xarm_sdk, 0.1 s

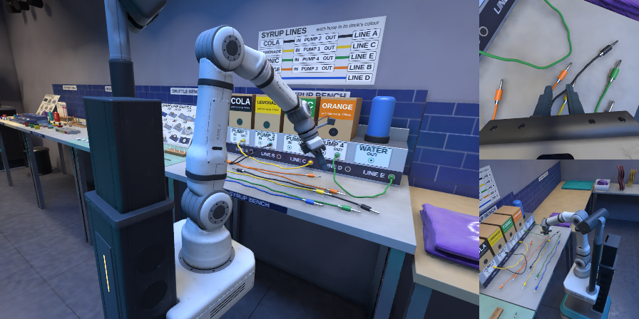R 503 -142 104, 32 -39 -86, -77 -64 0, 23. Base. Camera -331 -458 348, 72 64 -27, 67 -74 4
arm.set_servo_cartesian([503.1, -142.0, 104.4, 180.0, -30.2, -50.1])
arm.set_gripper_position(178)
base.move(0.0, 0.0, 0.0)

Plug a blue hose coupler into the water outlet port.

arm.set_servo_cartesian([466.7, -146.5, 93.8, 180.1, -30.2, -59.1])
base.move(-0.1, 0.0, 0.0)
